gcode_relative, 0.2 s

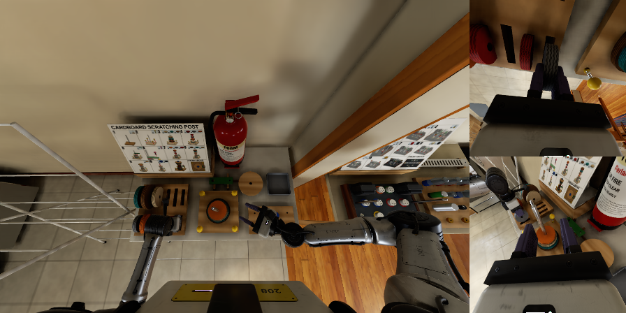R 233 -43 282, 42 86 -28, 90 -44 0, 42. L 188 293 82, 1 0 -100, 2 -100 0, 18. Base. Head 0 69. Camera 216 0 913, 36 0 -93, 0 -100 0

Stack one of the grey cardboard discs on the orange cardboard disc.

T2 G91 G1 X-0.4 Y-0.3 Z25.1 A0.5 B-0.1 C-0.5 S12.6
